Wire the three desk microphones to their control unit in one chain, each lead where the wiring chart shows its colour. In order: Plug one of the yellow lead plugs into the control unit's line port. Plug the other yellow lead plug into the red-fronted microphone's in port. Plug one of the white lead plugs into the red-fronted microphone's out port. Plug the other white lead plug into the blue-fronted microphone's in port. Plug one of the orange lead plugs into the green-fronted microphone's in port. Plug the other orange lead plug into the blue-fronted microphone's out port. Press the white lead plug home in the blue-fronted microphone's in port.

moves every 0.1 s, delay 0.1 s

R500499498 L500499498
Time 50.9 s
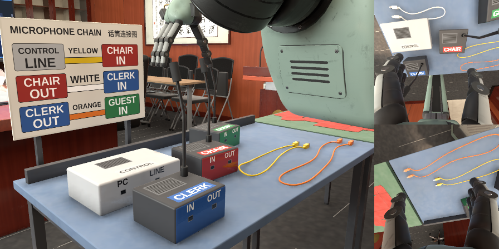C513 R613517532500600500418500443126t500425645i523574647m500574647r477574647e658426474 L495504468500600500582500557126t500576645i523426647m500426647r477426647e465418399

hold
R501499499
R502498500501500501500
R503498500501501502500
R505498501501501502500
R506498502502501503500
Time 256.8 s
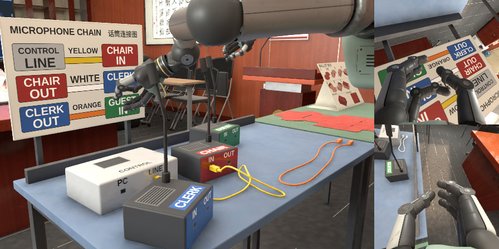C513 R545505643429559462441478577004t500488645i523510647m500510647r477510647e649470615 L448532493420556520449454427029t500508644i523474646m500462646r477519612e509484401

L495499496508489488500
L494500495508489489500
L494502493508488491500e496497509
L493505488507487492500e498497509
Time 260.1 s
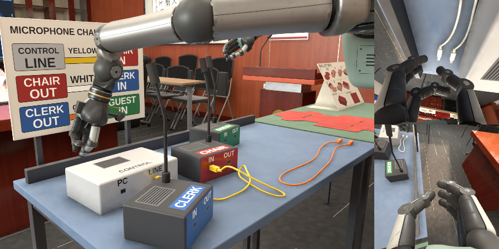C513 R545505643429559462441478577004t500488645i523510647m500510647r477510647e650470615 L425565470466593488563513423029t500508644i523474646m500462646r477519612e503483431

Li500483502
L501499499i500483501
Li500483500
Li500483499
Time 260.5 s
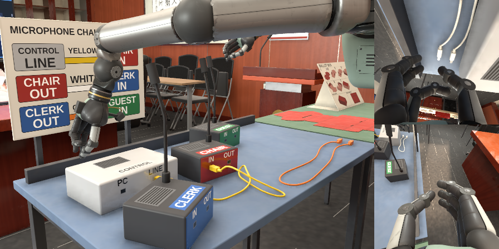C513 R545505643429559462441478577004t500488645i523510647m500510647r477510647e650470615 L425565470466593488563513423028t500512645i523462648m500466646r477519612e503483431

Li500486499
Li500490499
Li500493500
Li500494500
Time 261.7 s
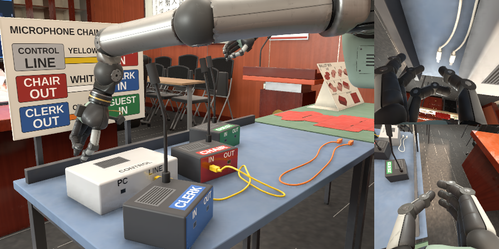C513 R546505643429559462441478577004t500488645i523510647m500510647r477510647e650470615 L426568470467594488562512423029t500513645i523431647m500467646r477519612e503484431

L502522499
L503521499501502499500
L503518499
L502513499500500500500
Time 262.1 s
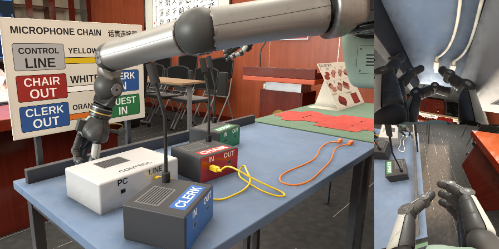C513 R545505643429559462441478577004t500488645i523510647m500510647r477510647e650470615 L426578470468594490560511421029t500513645i523431647m500467646r477519612e504489433

L502507499
L502503499
Lt500501501
Lt500502502
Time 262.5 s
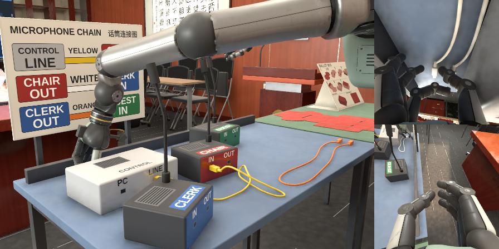C513 R546505643429559462441478577004t500488645i523510647m500510647r477510647e650470615 L426581470468594489560511421028t500512644i523431647m500467646r477519612e504491434

Lt500503502
Lt500504502
Lt500503501m500509500
Lt500500501m500508502
Lm500508502
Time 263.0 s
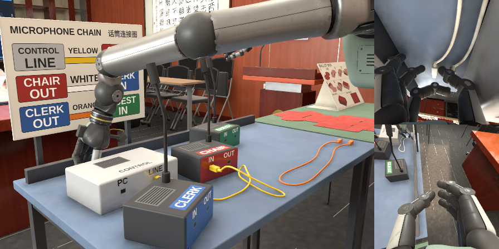C513 R546505643429559462441478577004t500488645i523510647m500510647r477510647e649470615 L426581470468594489560511421024t500512645i523431647m500471647r477519612e504491434

Lt500499501m500509501
Lm500511500
Lm500512499
hold
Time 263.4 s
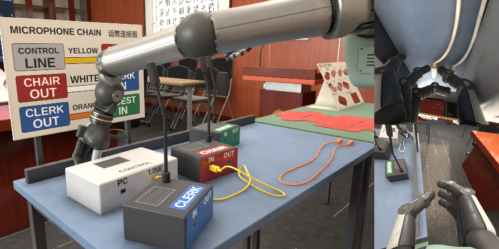C513 R546505643429559462441478577004t500488645i523510647m500510647r477510647e649470615 L426581470468594489560511421012t500511645i523431647m500481648r477519612e504491434

Lt500501500m500510497
Lm500513496
Lt500501499
hold
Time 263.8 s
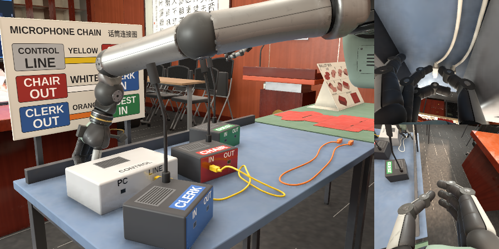C513 R546505643429559462441478577004t500488645i523510647m500510647r477510647e649470615 L426581470468594489560511421009t500512645i523431647m500485648r477519612e504491434

Lt500499499
Lt500497500
L502502499t500496501
L502495498t500494501
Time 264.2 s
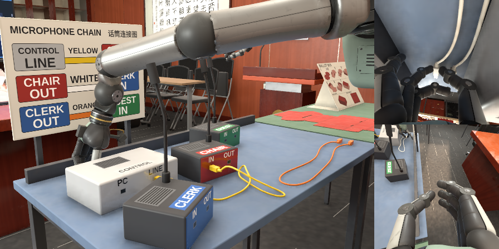C513 R546505643429559462441478577004t500488645i523510647m500510647r477510647e649470615 L426581470468594489560511421008t500513645i523431647m500487648r477519612e504491434

L501487498t500493500
L500480499t500491498
L501477500t500490496
L502478500t500490494e498487502
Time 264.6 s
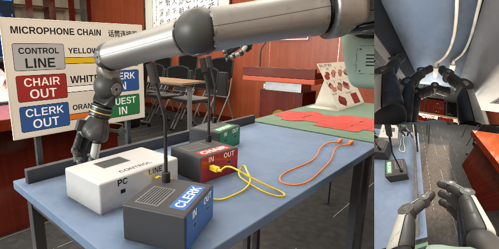C513 R545505643429559462441478577004t500488645i523510647m500510647r477510647e650470615 L426575470468594490560511421008t500512647i523431647m500486648r477519612e504489432

L501481500t500490492
L500488499t500491492
Lt500493493
L501499499
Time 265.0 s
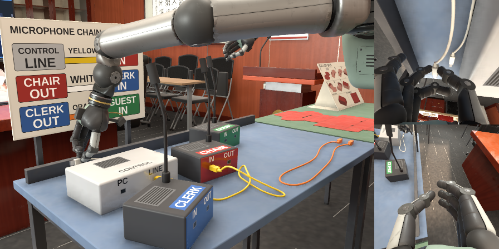C513 R546505643429559462441478577004t500488645i523510647m500510647r477510647e650470615 L426569470468594490560512421008t500510643i523431647m500484648r477519612e503484431

hold
hold
hold
Lt500502506i500504500
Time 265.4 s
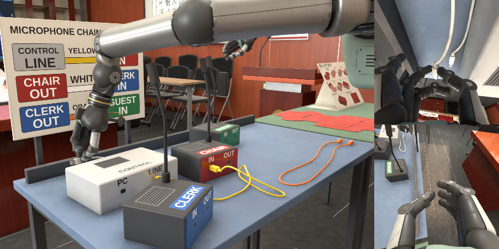C513 R545505643429559462441478577004t500488645i523510647m500510647r477510647e650470615 L426569470468594490560511421007t500510641i523431647m500485648r477519612e503484431

Lt500499505i500513503
Lt500495504i500518504
Lt500494503i500518503
Lt500492500i500518502
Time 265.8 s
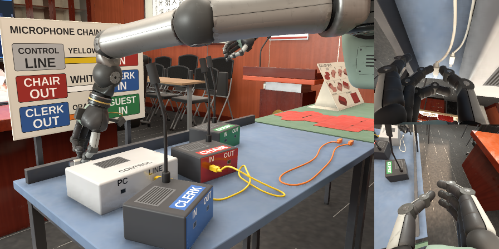C513 R545505643429559462441478577004t500488645i523510647m500510647r477510647e650470615 L426569470468594490560511421009t500513648i523445650m500487648r477519612e503484431

Lt500490495i500517500
Lt500494494i500513499
Lt500501496i500510499
hold
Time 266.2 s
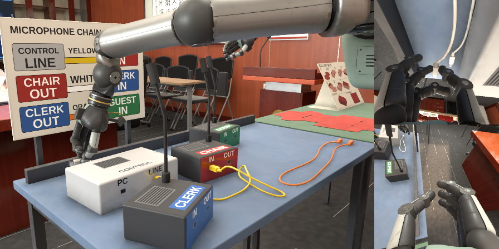C513 R545505643429559462441478577004t500488645i523510647m500510647r477510647e650470615 L426569470468594490560511421009t500513647i523464650m500486648r477519612e503484431

hold
Lt500493497i500505498
Lt500488496
Lt500485495i500504497
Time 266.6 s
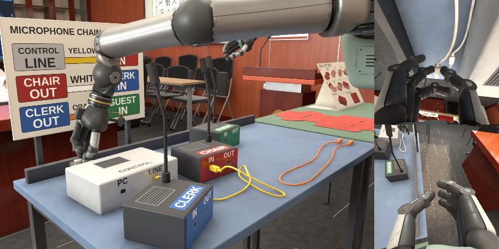C513 R545505643429559462441478577004t500488645i523510647m500510647r477510647e650470615 L426569470468594490560511421009t500516646i523470649m500489647r477519612e503484431

Lt500481494i500503498
Lt500480493
Lt500480493
Lt500484493
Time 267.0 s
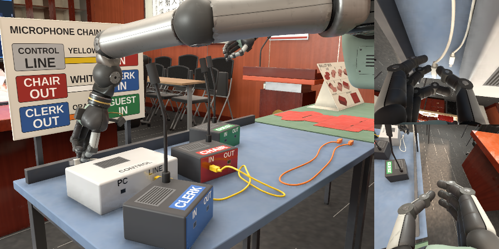C513 R545505643429559462441478577004t500488645i523510647m500510647r477510647e650470615 L426569470468594490560511421007t500506644i523474647m500482649r477519612e503484431

Lt500489495
hold
hold
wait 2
L501489500
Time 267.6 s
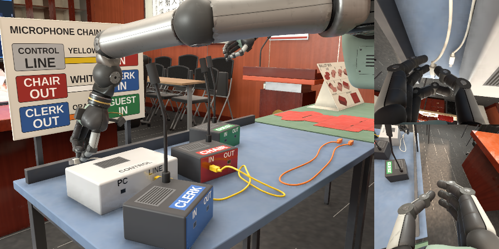C513 R545505643429559462441478577004t500488645i523510647m500510647r477510647e650470615 L426569470468594490560511421007t500504644i523474647m500479650r477519612e503484431

L501479502
L503470503501502501500
L506466504502505501500
L510466505503509502500
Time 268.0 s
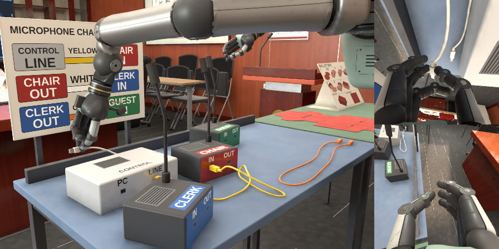C513 R545505643429559462441478577004t500488645i523510647m500510647r477510647e650470615 L426559471467594491558513420007t500504644i523474647m500479650r477519612e503481429

L515467508504513503500
L517467510505515504500e505484472
L517470510505515503500e505485475
L516471511505515503500e505488479
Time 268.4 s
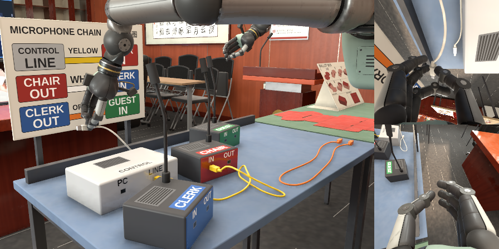C513 R545505643429559462441478577004t500488645i523510647m500510647r477510647e650470615 L432545476462592504541520411007t500504644i523474647m500479650r477519612e504474417

L515472513505515503500
L518472514505516503500
L521471516504516503500
L523474519502516502500
